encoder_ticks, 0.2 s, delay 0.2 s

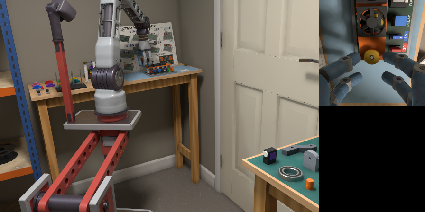R joints 10 13 111 0 56 134, 783 -85 917, 1 0 -100, -81 -58 -1, 33, tips 18 -25 147, 18 25 147, -18 24 147, -18 -24 146. Torso joints 262. Base. Camera -1072 -509 1272, 93 18 -32, 17 -98 -6
2166,2200,3308,2050,2680,3572,33,18,-25,147,18,25,147,-18,24,147,-18,-24,146,262,0,0,2048

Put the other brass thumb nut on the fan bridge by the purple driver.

2205,2227,3228,2044,2670,3479,33,18,-25,147,18,25,147,-18,24,147,-18,-24,146,262,0,0,2048
